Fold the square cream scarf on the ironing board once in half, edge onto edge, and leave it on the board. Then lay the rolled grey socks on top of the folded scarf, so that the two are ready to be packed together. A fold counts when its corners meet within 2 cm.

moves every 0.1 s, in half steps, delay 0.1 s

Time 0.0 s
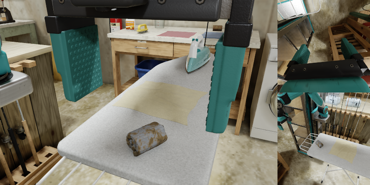C525 R497519287500600500591500458094e441453339

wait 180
R504508516500508500460
R513520537500514500460
R524534568500520500460
R530546589500524500476
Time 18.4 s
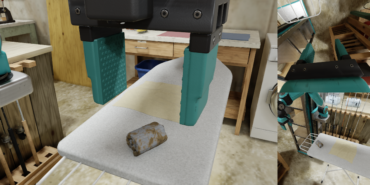C525 R500523294500600500587500450044e442452342

R535552604500526500500
R536554606500526500500
R538556610500526500500
R536556608500526500500
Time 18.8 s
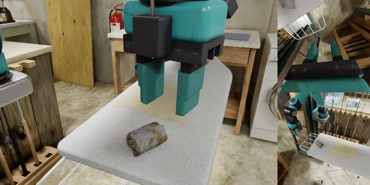C525 R507534316500600499575500434038e446450351

R534556608500526500500
R536558610502526500500
R536556606502526498500
R536558608500526498500
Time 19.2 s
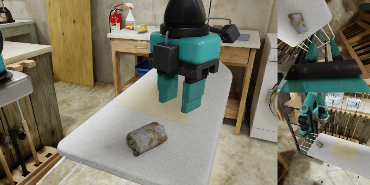C525 R515546339500600500562500421038e453453359

R534558606500526500500
R537560604500526500500
R536564606502526500500
R534564606500526498500
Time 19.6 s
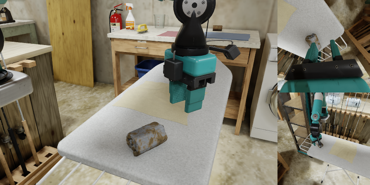C525 R521557358500600499548500412038e460457366

R533566597500526498500
R534570593500526500500
R527572575502520500500
R519568558502514500500
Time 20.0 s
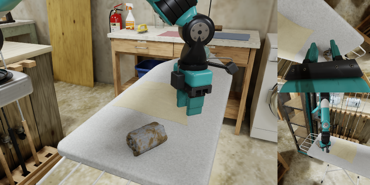C525 R529573380500600500529500404038e472470378

R511556533
R504540516500502498500
R502520504
hold
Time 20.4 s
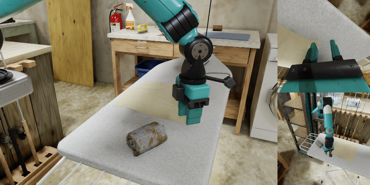C525 R530582385500600500527500404038e476476381

hold
hold
R498500500
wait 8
R500500500
R503514506
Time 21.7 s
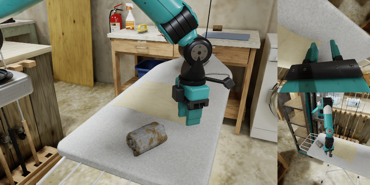C525 R530582385500600500527500404038e476476381

R506532517
R506538517
R503530508500498500500
R500520504
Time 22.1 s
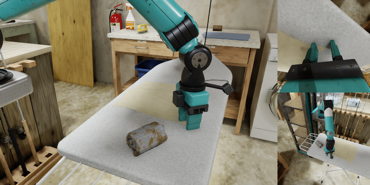C525 R531588387500600500527500404038e478481383

R497516506500500500493
R497512510
R497508510498500500490
R497506510
